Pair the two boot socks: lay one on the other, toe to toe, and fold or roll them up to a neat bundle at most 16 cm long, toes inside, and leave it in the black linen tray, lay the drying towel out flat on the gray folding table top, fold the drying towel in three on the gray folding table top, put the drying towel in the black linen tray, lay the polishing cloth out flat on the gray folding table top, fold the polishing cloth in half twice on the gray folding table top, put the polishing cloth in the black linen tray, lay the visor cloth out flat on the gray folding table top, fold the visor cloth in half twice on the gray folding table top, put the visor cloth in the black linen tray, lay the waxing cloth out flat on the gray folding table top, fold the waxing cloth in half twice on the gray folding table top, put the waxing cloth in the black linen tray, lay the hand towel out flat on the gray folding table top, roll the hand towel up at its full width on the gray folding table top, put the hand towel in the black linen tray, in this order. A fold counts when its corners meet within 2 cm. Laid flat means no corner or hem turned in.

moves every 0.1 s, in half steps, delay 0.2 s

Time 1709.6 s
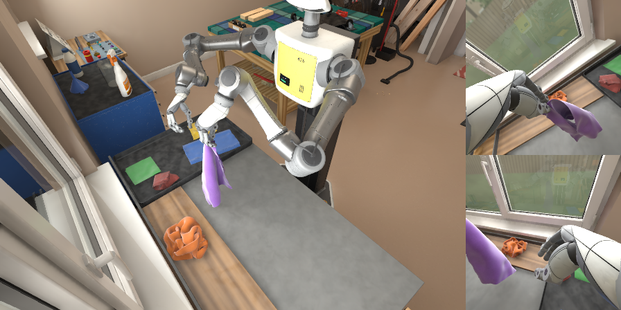C547 R436688472533583456420500440025t515530634i525572635m506571635r488572631e439653600 L468661422500600498580502560000t518452634i526442637m506447637r489448632e547665397

Lt502479491
Lt502479491
Lt502479491
Lt502479491
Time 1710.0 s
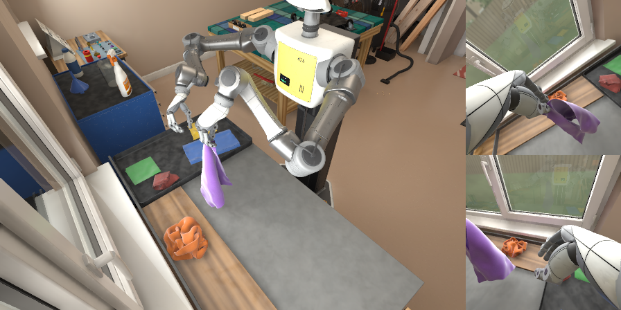C547 R436688472533583456420500440025t515530634i525572635m506571635r488572631e439653600 L468661422500600498580502560000t518452634i526442637m506447637r489448632e547665397

Lt502479491
Lt502479491
Lt502479491
Lt502479491
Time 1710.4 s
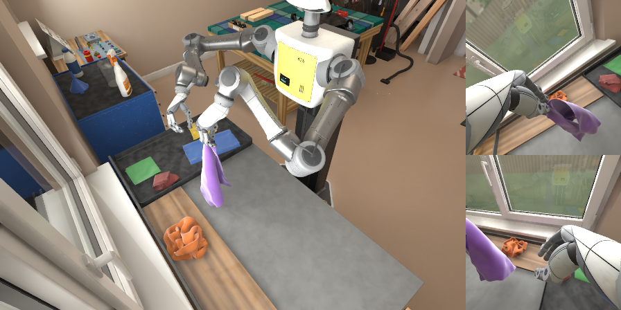C547 R436688472533583456420500440025t515530634i525572635m506571635r488572631e439653600 L468661422500600498580502560000t518452634i526442637m506447637r489448632e547665397

Lt502479491
Lt502479491
Lt502479491
Lt502479491
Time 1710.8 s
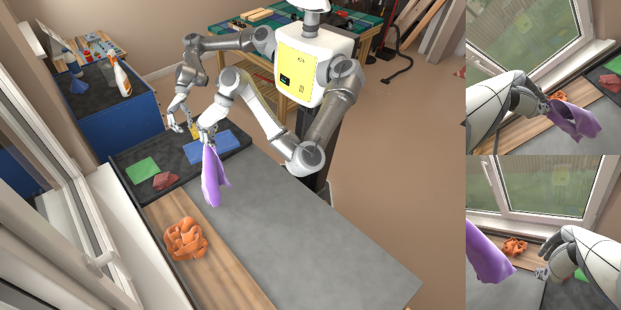C547 R436688472533583456420500440025t515530634i525572635m506571635r488572631e439653600 L468661422500600498580502560000t518452634i526442637m506447637r489448632e547665397

Lt502479491
Lt502479491
Lt502479491
Lt502479491
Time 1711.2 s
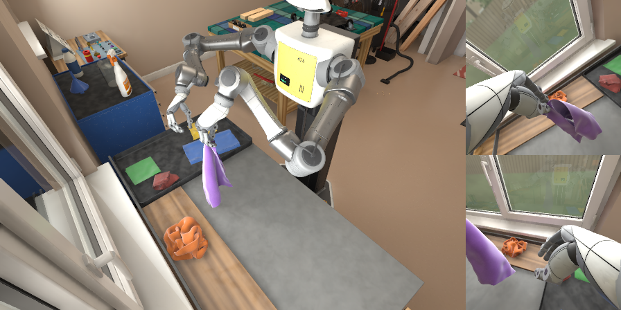C547 R436688472533583456420500440025t515530634i525572635m506571635r488572631e439653600 L468661422500600498580502560000t518452634i526442637m506447637r489448632e547665397

Lt502479491
Lt502479491
Lt502479491
Lt502479491
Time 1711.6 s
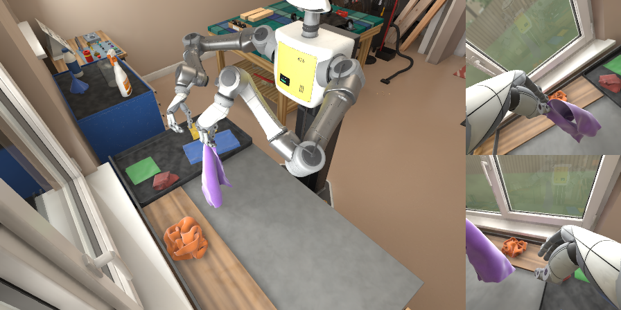C547 R436688472533583456420500440025t515530634i525572635m506571635r488572631e439653600 L468661422500600498580502560000t518452634i526442637m506447637r489448632e547665397

Lt502479491
Lt502479491
Lt502479491
Lt502479491
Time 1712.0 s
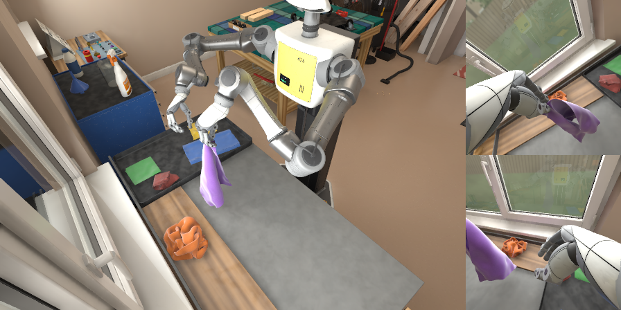C547 R436688472533583456420500440025t515530634i525572635m506571635r488572631e439653600 L468661422500600498580502560000t518452634i526442637m506447637r489448632e547665397

Lt502479491
Lt502479491
Lt502479491
Lt502479491
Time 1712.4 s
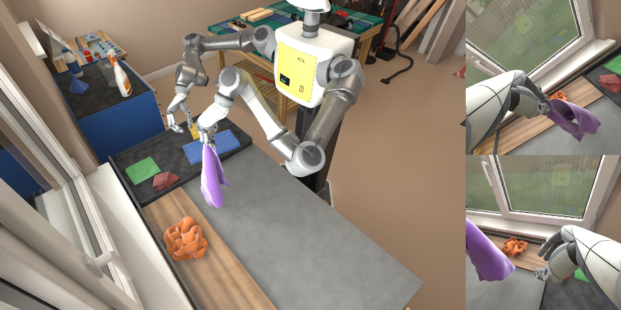C547 R436688472533583456420500440025t515530634i525572635m506571635r488572631e439653600 L468661422500600498580502560000t518452634i526442637m506447637r489448632e547665397

Lt502479491
Lt502479491
Lt502479491
Lt502479491
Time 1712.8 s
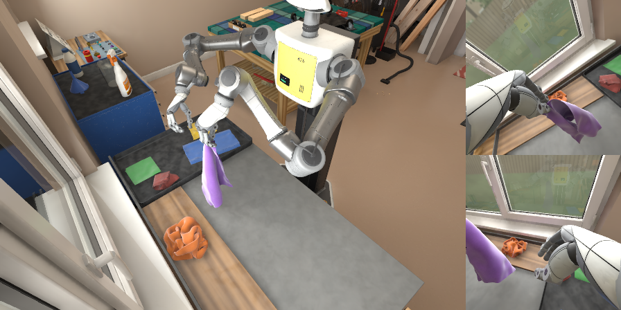C547 R436688472533583456420500440025t515530634i525572635m506571635r488572631e439653600 L468661422500600498580502560000t518452634i526442637m506447637r489448632e547665397

Lt502479491
Lt502479491
Lt502479491
Lt502479491
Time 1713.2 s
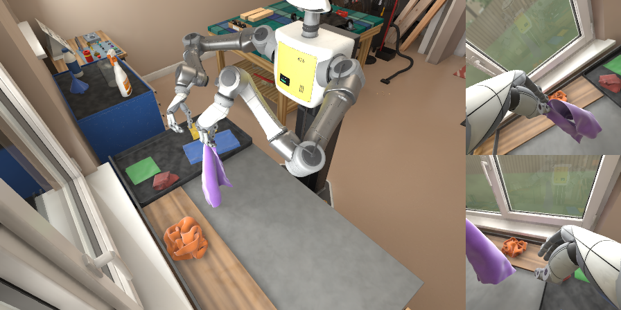C547 R436688472533583456420500440025t515530634i525572635m506571635r488572631e439653600 L468661422500600498580502560000t518452634i526442637m506447637r489448632e547665397

Lt502479491
Lt502479491
Lt502479491
Lt502479491
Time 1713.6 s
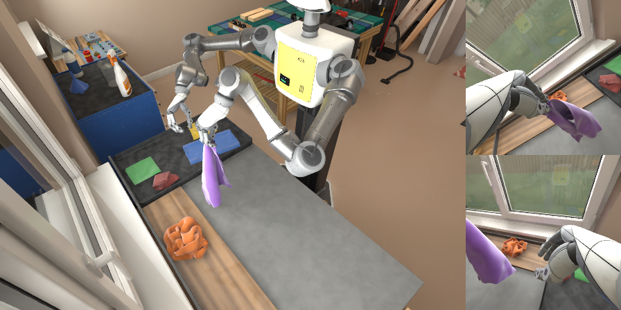C547 R436688472533583456420500440025t515530634i525572635m506571635r488572631e439653600 L468661422500600498580502560000t518452634i526442637m506447637r489448632e547665397

Lt502479491
Lt502479491
Lt502479491
Lt502479491
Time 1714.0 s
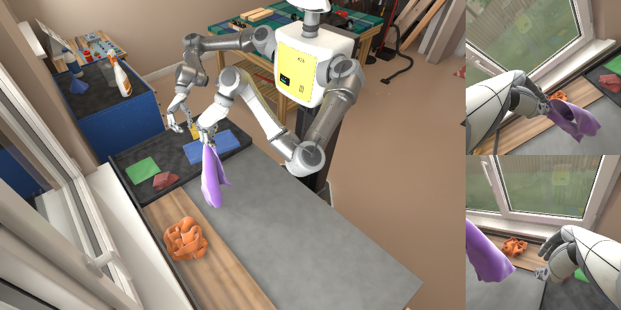C547 R436688472533583456420500440025t515530634i525572635m506571635r488572631e439653600 L468661422500600498580502560000t518452634i526442637m506447637r489448632e547665397

Lt502479491
Lt502479491
Lt502479491
Lt502479491
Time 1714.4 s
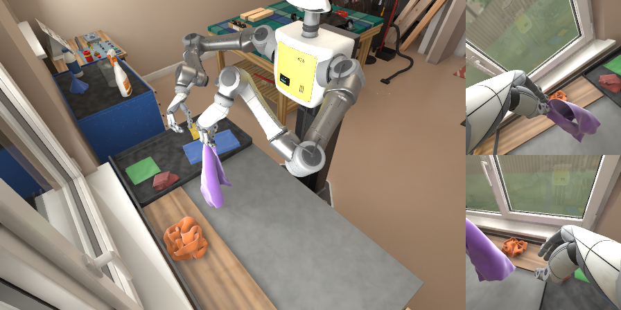C547 R436688472533583456420500440025t515530634i525572635m506571635r488572631e439653600 L468661422500600498580502560000t518452634i526442637m506447637r489448632e547665397

L506498499497500498500t502479491e505484493
L508500496490500493500t502479491e508466486
L510500492484500489500t502479491e507446480
R504500501 L512502489477500484500t502479491e504434481
L514500488474502482500t502479491e503424482
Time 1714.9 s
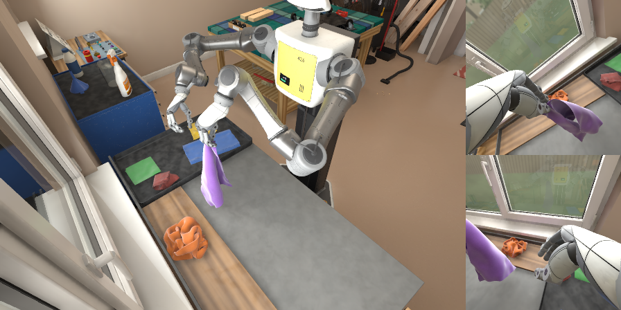C547 R436688472533583456420500440025t515530634i525572635m506571635r488572631e439652600 L468661422502600494580502560000t518452634i526442637m506447637r489448632e548661395

L515500489474502482500t502480491e501422488
L514502490474500482500t502480492e496422495
Re499502494 L514502490474500482500t502480492e493422500
L512502489474500482500t502480492e491428506
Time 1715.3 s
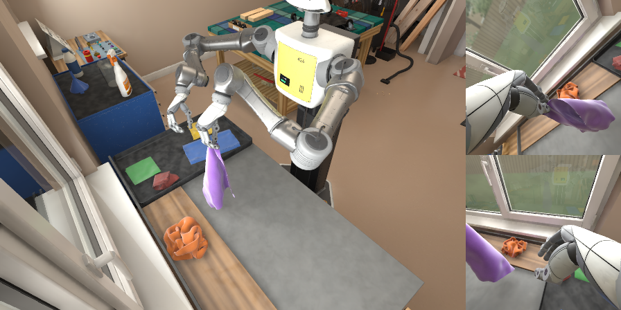C547 R436688472533583456420500440025t515530634i525572635m506571635r488572631e439653600 L471662419515596476580502559000t518452634i526441637m506447637r489448632e549646392

Re498492496 L511502491475500480500t502480492e486430512
L510504492475500480500t502480492e483432517
L512502494474502482500t502480492e483434520
L512504494474502482500t502480492e481440523
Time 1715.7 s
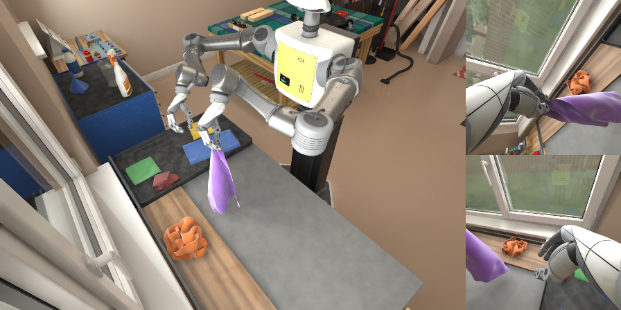C547 R436688472533583456420500440025t515530634i525572635m506571635r488572631e439652600 L473663417528586459581502559000t518452634i526441637m506448636r489448632e547631393

L512504494474500482500t502480492e478442528
L512504494474500482500t502480492e474444533
L512504494474500482500t502480492e472448536
L510504492474500482500t502480492e471454538
